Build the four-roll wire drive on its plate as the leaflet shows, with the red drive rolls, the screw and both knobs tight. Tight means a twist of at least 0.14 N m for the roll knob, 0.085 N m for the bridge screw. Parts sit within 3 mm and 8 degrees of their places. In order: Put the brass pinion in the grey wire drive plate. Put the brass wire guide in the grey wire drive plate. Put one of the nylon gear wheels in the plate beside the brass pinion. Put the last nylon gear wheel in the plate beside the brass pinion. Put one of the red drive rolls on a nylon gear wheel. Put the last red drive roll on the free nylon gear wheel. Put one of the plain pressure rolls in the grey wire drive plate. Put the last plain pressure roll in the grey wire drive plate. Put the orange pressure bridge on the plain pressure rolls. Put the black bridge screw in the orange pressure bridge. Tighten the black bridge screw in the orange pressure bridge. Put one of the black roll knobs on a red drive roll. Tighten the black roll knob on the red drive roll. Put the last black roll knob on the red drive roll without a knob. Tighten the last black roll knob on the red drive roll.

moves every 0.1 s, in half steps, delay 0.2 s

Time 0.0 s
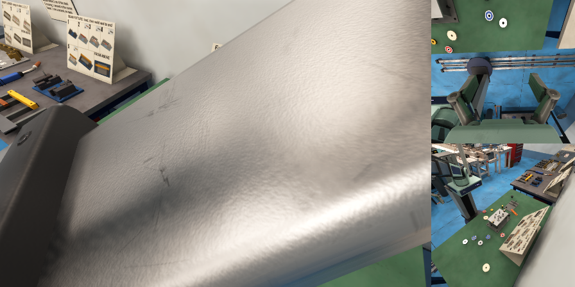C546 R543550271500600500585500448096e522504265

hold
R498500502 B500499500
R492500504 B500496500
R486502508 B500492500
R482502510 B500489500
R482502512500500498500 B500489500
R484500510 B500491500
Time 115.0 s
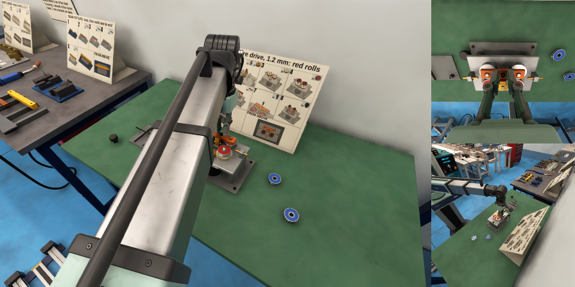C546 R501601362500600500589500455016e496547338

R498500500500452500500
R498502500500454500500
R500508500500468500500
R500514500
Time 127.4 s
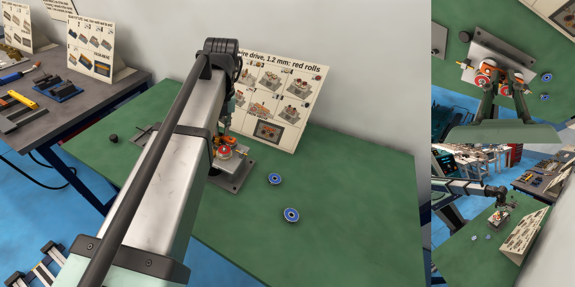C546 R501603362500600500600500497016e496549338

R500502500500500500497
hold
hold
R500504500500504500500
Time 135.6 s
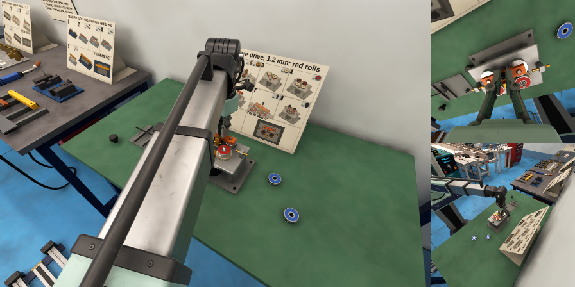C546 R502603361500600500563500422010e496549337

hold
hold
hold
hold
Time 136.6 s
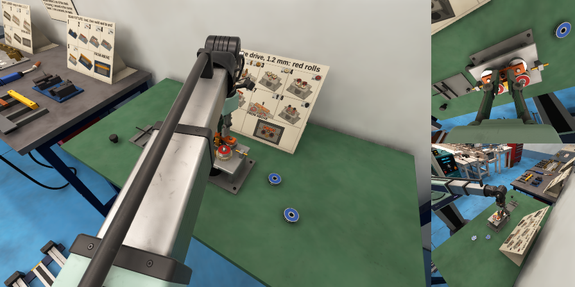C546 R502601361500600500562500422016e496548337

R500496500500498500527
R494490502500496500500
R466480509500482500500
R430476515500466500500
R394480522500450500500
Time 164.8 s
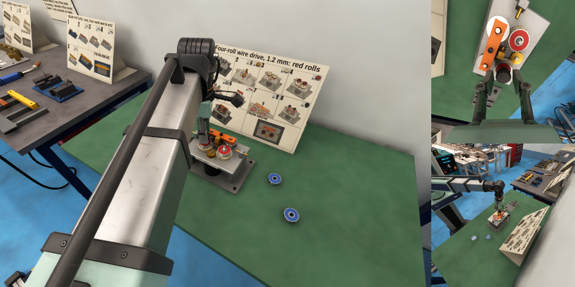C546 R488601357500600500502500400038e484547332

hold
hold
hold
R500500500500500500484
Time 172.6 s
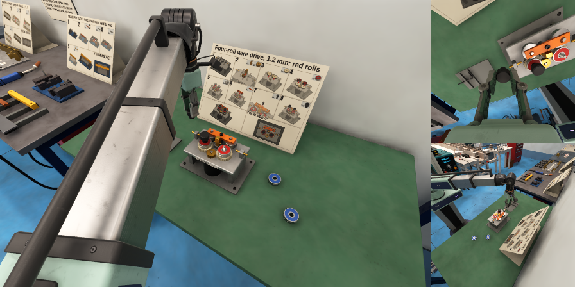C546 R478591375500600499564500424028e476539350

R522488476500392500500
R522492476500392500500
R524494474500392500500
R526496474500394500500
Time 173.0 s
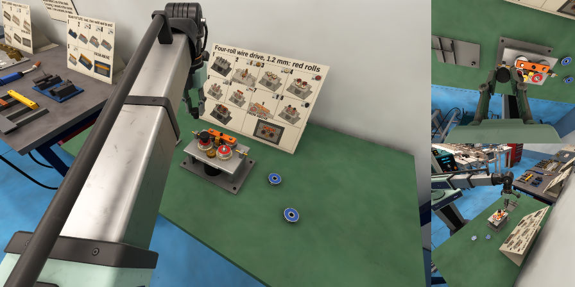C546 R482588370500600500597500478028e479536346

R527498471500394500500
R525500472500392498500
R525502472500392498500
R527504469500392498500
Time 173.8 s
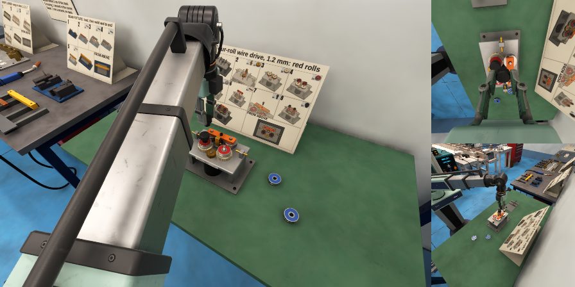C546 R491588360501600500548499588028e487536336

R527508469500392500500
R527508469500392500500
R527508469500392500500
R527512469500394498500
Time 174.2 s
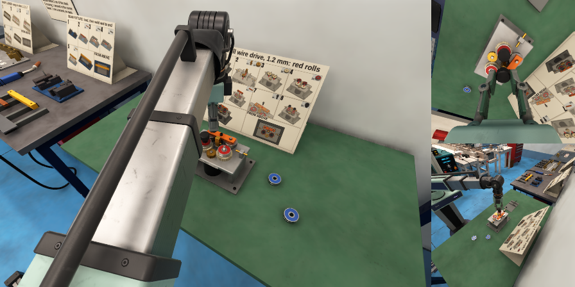C546 R496589355500600501485499599028e491537331

R525516470500396498500
R522526476500412498500
R518532482498434500500
R510528490498462500500
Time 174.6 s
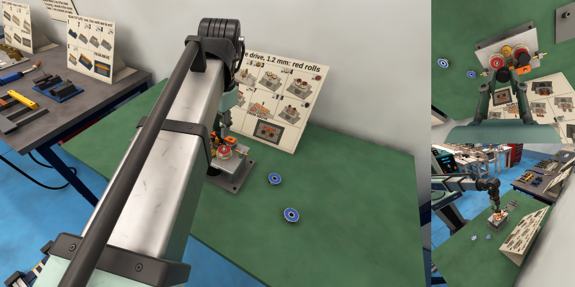C546 R500591350500600501429499570028e495539326

hold
hold
hold
hold
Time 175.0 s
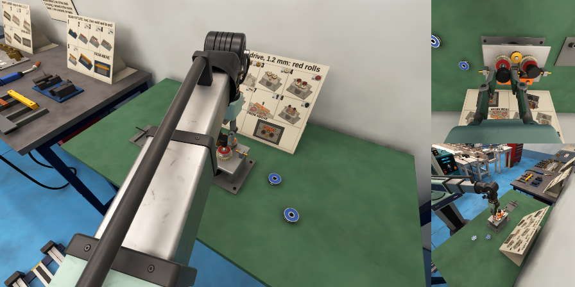C546 R503596347500600500411500546028e496543324

R502504500
R502512500
R502520500
R500524500
R500518500
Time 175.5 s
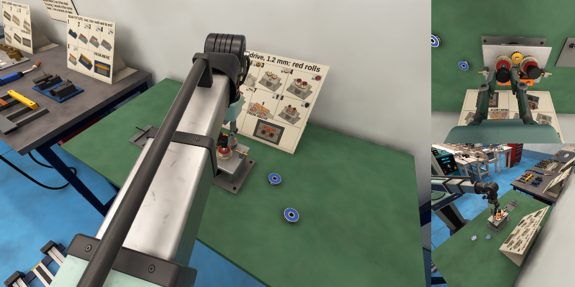C546 R503597347500600500411500546028e497544324

R500510500
hold
hold
R500504500502546500500
R500504500502592500500
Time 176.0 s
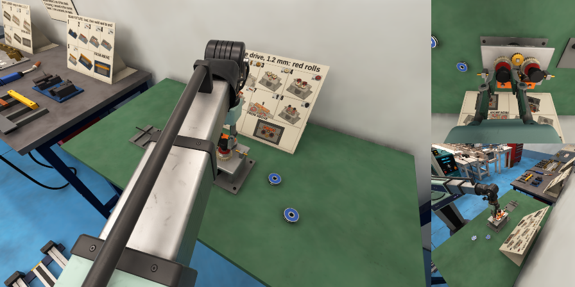C546 R503599347500600500411500546028e497546324

R500504500500628500500
R500504500500638502500
R502504500500640502500
R502504500500640500500
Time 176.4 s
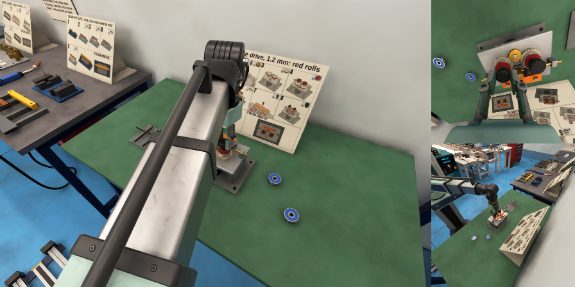C546 R503599347500600500437500578028e496546323

R502504498500640500500
R502504498500640500500
R502504498500640500500
R502504498500640500500
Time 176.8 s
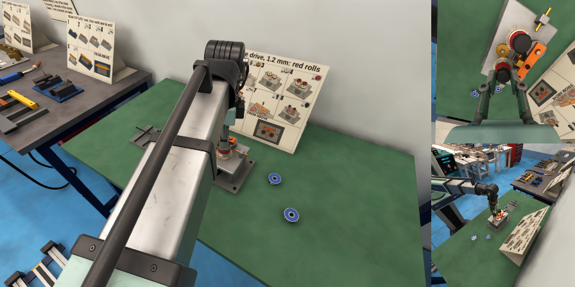C546 R503599348500600500515500599028e496546324

R502504498500642500500
R502504498500642500500
R500504498500642500500
R500504498500640500500
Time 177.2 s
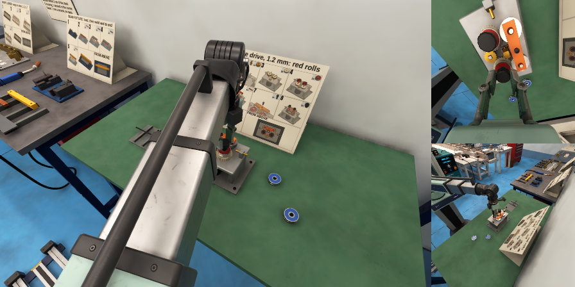C546 R503599348500600500584500555028e497546324

R500504498500640500500
R500504498500640500500
R500504498500640500500
R500504498498640500500
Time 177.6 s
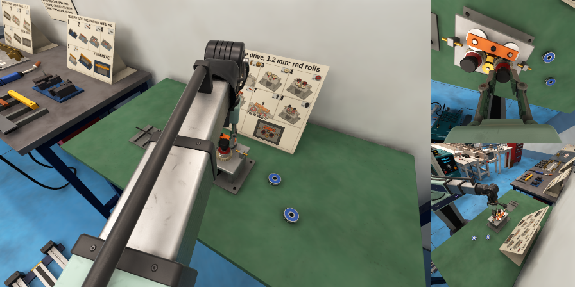C546 R503599348500600500597500474028e496546324

R500504498498642500500
R500504498500642500500
R500504498500640500500
R500504498500640500500
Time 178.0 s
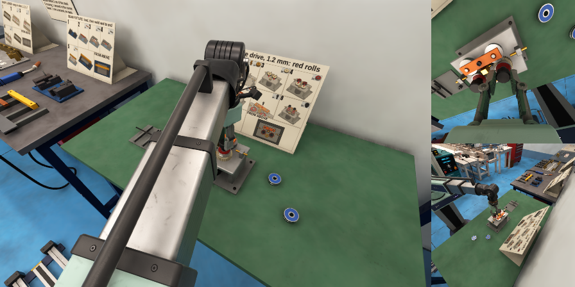C546 R503600348500600500546500411028e497546324

R500504498500640500500
R500504498500642502500
R500504498500640502500
R500504498500640500500
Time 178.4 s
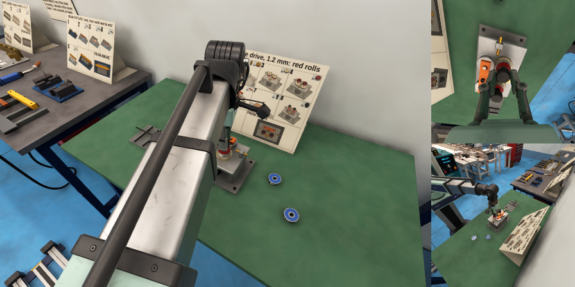C546 R503600347500600500465500407028e497546324

R500504500500640500500
R500504500500634500500
R500504500500594500500
R500504500500550500500
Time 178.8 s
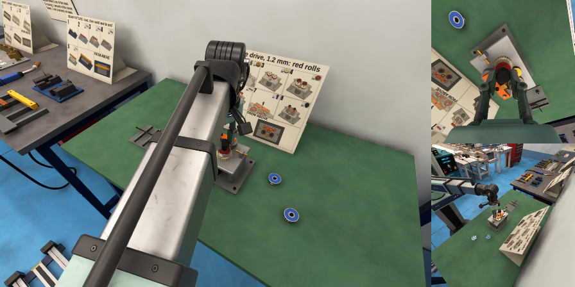C546 R503600347500600500407500464028e497546323

hold
hold
hold
R500504500500500500515
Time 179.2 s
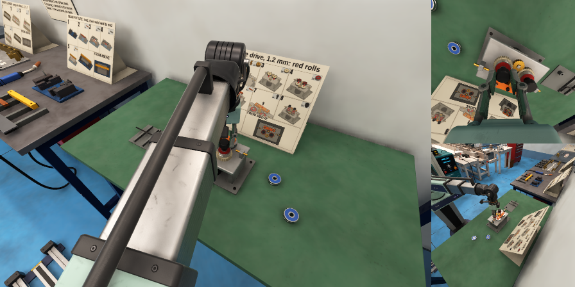C546 R503600347500600500400500505028e497546323

R500504500500500500510
hold
hold
R500498500500492500500
R500498500500454500500
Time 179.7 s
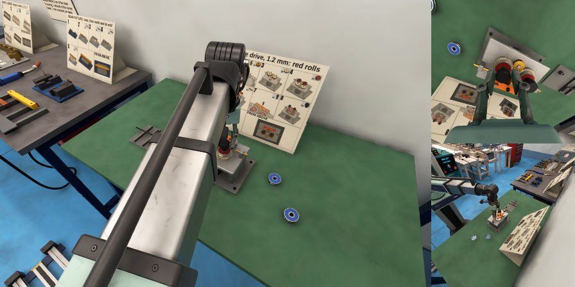C546 R503600347500600500400500505039e497547323

R500498500500410500500
R500500500500376500500
R500500500500364500500
R500500500500362500500
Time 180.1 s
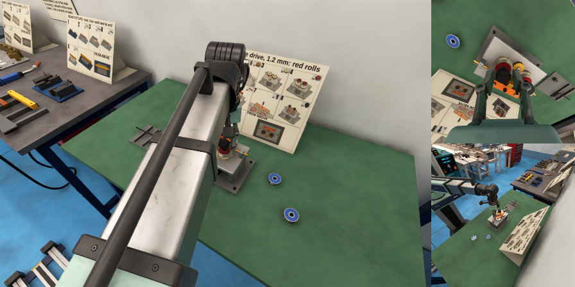C546 R503600347500600500402500482038e497547323

R500500500498362500500
R500500500498360500500
R500500500500360500500
R500500500500360500500
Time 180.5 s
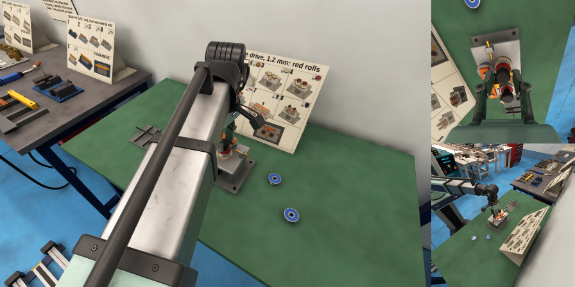C546 R503600347500600500446500416038e497547323

R500500500500362500500
R500500500500362500500
R500500500500362500500
R500500500500360500500
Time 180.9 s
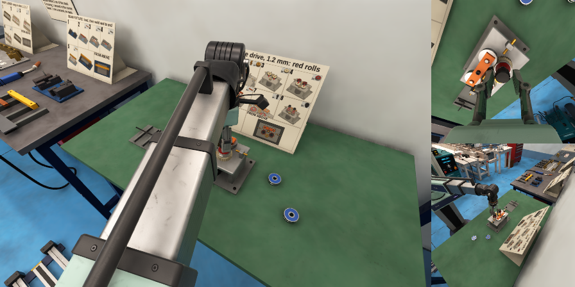C546 R503600347500600500527500404038e496547324

R500498500500360500500
R500500500500360500500
R500500500500362500500
R500500500500362500500
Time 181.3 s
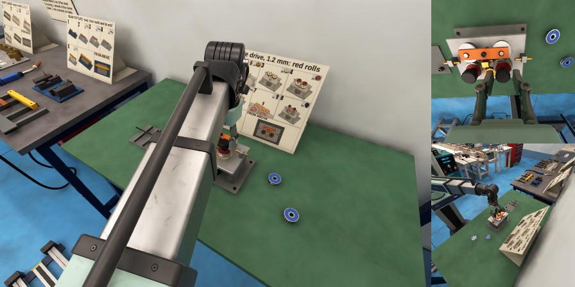C546 R503600347500600500590500456038e496547324

R500500500500362500500
R500498500500360500500
R500500500500360500500
R500500500500360500500
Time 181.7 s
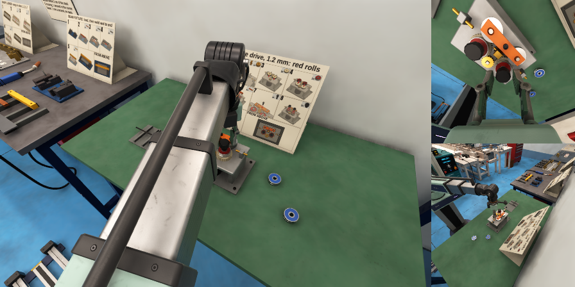C546 R503600347500600500593500537038e496547323

R500500500500362500500
R500500500500362500500
R500500500500362500500
R500500500500360500500
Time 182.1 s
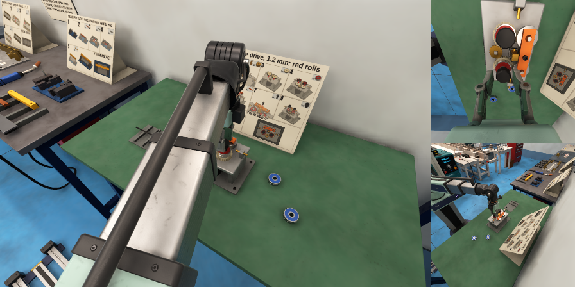C546 R503600347500600500535500594038e497546323

R500500500500360500500
R500498500500360500500
R500498500500368500500
R500500500500408500500
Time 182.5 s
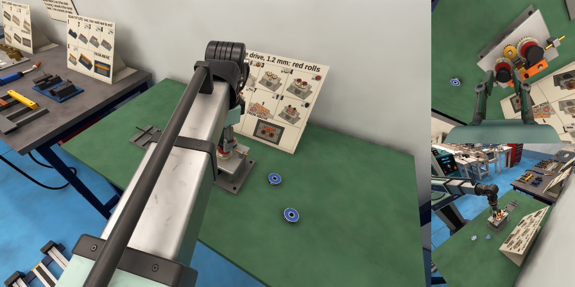C546 R503600347500600500453500589038e497546323

R500500500500452500500
hold
hold
hold
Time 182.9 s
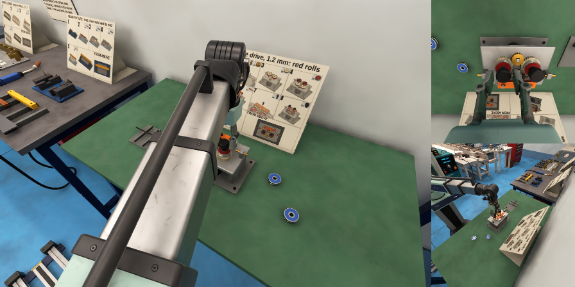C546 R503600347500600500411500546038e497546324

R500500500500502500484
hold
hold
hold
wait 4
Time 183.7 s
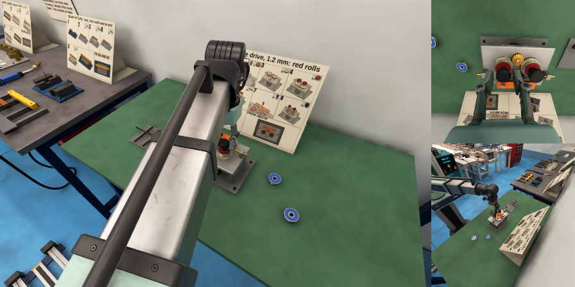C546 R503599347500600500411500545038e497546324

R500500500500508500500
R500500500500546500500
R500500500500590500500
R500500500500624500500
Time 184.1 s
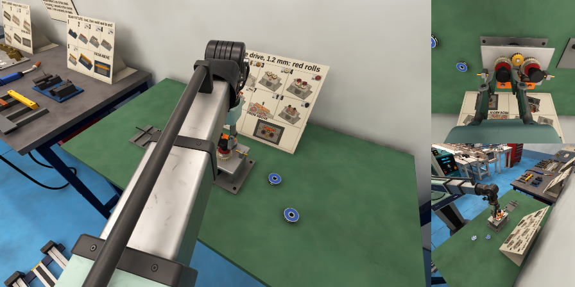C546 R503599347500600500411500546028e497546324

R500500500500636500500
R500500500500638500500
R502500498500638500500
R502500498500638500500
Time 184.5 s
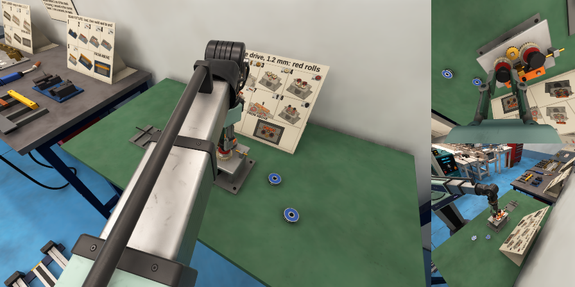C546 R503600347500600500455500589028e497546323

R502500498500640500500
R500500498500640500500
R500500498500640498500
R500500498500640498500
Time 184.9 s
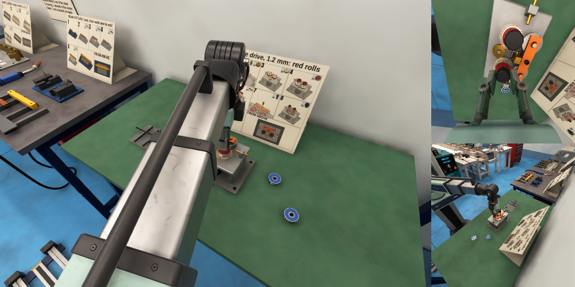C546 R503600348500600500536500593028e497546323

R502500498500640500500
R502500498500640500500
R500500498500638500500
R500500498500638500500
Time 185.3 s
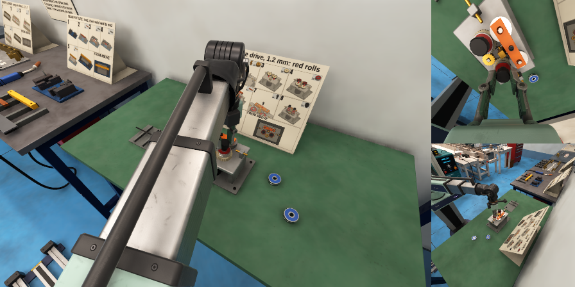C546 R503600348500600500594500535028e496546323

R500500498500638500500
R500500498498640500500
R500500498498640500500
R500500498500640500500
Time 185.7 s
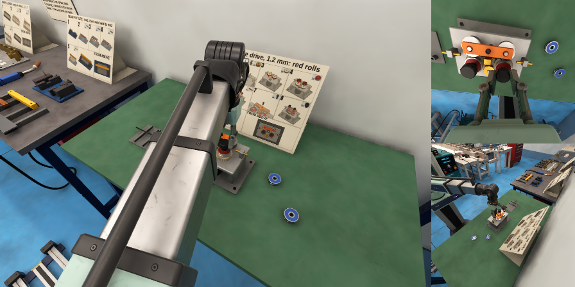C546 R503600348500600500589500455028e496546323

R500500498500640500500
R500500498500640500500
R500500498500638500500
R500500498500638500500
